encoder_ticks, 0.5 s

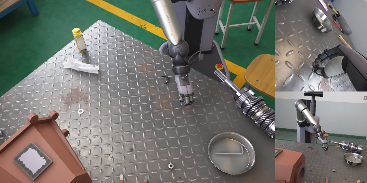R joints 148 22 10 107 -90 -14 69, 563 -176 35, 7 0 -100, 100 5 6, 8, tips 12 29 105, 20 52 105, 5 47 105, -8 35 50. Torso joints 447. Camera 1156 -351 930, -59 -1 -80, 9 99 -8
3727,2297,2160,3262,1026,1886,2837,8,12,29,105,20,52,105,5,47,105,-8,35,50,447

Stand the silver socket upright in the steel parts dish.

3730,2309,2174,3253,1064,1872,2792,0,13,32,104,19,48,104,5,47,105,-8,35,50,447
